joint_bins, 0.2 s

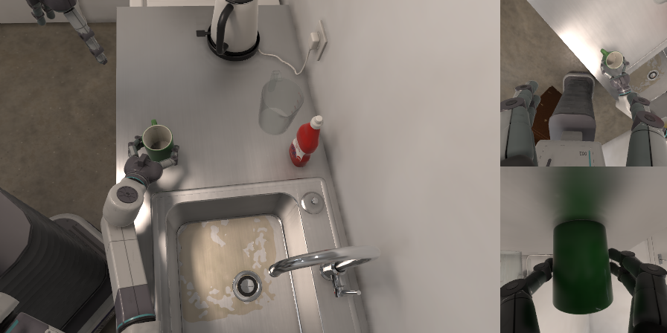R joints 15 68 -53 129 -16 -33 -16, 514 -195 52, 80 38 -46, -42 91 0, 73, tips 0 -48 145, 12 42 146, -12 42 147. L joints 113 6 -76 64 -79 112 -28, 487 -56 389, 0 0 -100, 0 -100 0, 126, tips 0 75 145, 12 -74 147, -12 -74 147. Torso joints 306. Camera 258 -578 945, 38 15 -91, 59 -80 12

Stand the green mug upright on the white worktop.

129 128 128 128 129 127 127 152 128 127 128 128 130 128 128 130 128 128 128 128 128 128 128 128 255 128 128 128 128 128 128 128 128 128 128
